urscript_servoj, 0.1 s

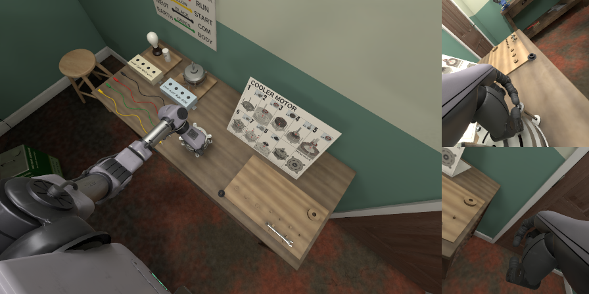R joints -52 49 122 -4 -37 59, 265 -416 196, 0 0 -100, 99 -15 0, 8, tips 15 30 109, 22 63 109, 5 43 74, -11 40 66, -27 38 59. L joints 5 24 76 66 -83 -96, 381 329 73, 1 -8 -100, -10 99 -8, 0, tips 15 -34 108, 21 -53 110, 5 -45 63, -12 -43 56, -28 -40 51. Torso joints 662. Base. Head 40 69. Camera 203 36 949, 28 23 -93, 65 -76 0
servoj([-0.9119, 0.8548, 2.1365, -0.0671, -0.6479, 1.0258]) # right
rq_move(234) # right
set_thumb([0.015, 0.030, 0.109]) # right
set_index([0.022, 0.063, 0.109]) # right
set_middle([0.005, 0.043, 0.074]) # right
set_ring([-0.011, 0.040, 0.066]) # right
set_little([-0.027, 0.038, 0.059]) # right
servoj([0.0795, 0.4163, 1.3202, 1.1550, -1.4569, -1.6727]) # left
rq_move(255) # left
set_thumb([0.015, -0.034, 0.108]) # left
set_index([0.021, -0.053, 0.110]) # left
set_middle([0.005, -0.045, 0.063]) # left
set_ring([-0.012, -0.043, 0.056]) # left
set_little([-0.028, -0.040, 0.051]) # left
set_torso([0.662])
set_base([0.000, 0.000, 0.0000])
set_head([0.7029, 1.1990])

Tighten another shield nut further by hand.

servoj([-0.9161, 0.8589, 2.1374, -0.0709, -0.6468, 1.0332]) # right
servoj([0.0807, 0.4149, 1.3054, 1.1536, -1.4544, -1.6899]) # left
set_thumb([0.016, -0.035, 0.106]) # left
set_index([0.021, -0.057, 0.108]) # left
set_middle([0.005, -0.044, 0.069]) # left
set_ring([-0.012, -0.042, 0.061]) # left
set_little([-0.028, -0.039, 0.055]) # left
set_base([0.000, 0.000, 0.0002])
